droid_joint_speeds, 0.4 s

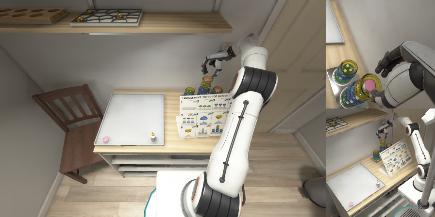R joints 23 47 54 15 77 -96, 793 -172 273, 1 1 -100, 77 64 1, 46, tips 21 33 177, 34 100 178, 9 100 178, -14 57 94, -30 55 84. Torso joints 586. Base. Head 0 50. Camera 19 155 828, 64 0 -77, 0 -100 0

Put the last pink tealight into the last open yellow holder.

[0.00, 0.00, -0.01, -0.01, 0.01, 0.00, 0.66, 0.000, 0.000, 0.000, 0.000, 0.000, 0.000, 0.000, 0.000, 0.000, 0.000, 0.000, 0.000, 0.000, 0.000, 0.000, 0.000, 0.000, 0.000, 0.000, 0.00, 0.00]
